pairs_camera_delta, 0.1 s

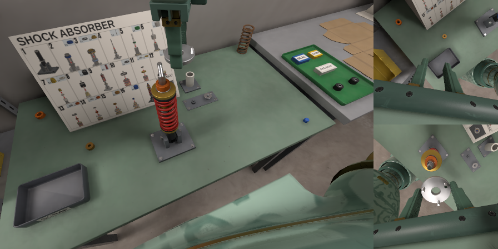R -15 -137 298, 2 55 83, 10 -83 55, 57. L -464 -27 234, 15 25 96, 90 37 -24, 32. Camera 546, 0 -55 -84

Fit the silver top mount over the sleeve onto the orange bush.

R: position x=-6 y=+2 z=-3 rotation rx=+0.0 ry=-0.3 rz=+0.2 grip=-10 | L: position x=+1 y=-1 z=+0
